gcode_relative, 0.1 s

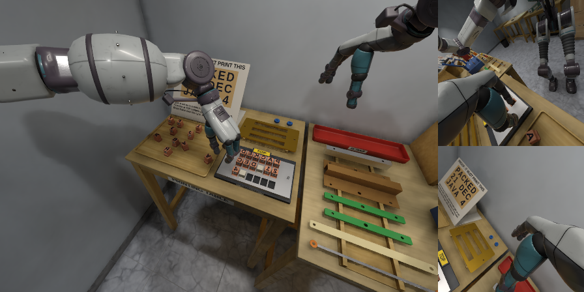R 685 -369 254, 0 0 -100, 100 0 0, 119, tips 21 -14 152, 30 130 154, 6 130 154. L 601 -32 83, 2 -2 -100, 73 68 0, 14, tips 21 -34 153, 23 -83 155, 9 -54 93. Base. Head -3 46. Camera 244 -4 490, 70 -3 -72, -5 -100 0

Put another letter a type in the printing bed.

T2 G91 G1 X1.7 Y2.0 Z-0.2 A0.5 B0.1 C-3.6 S14.6
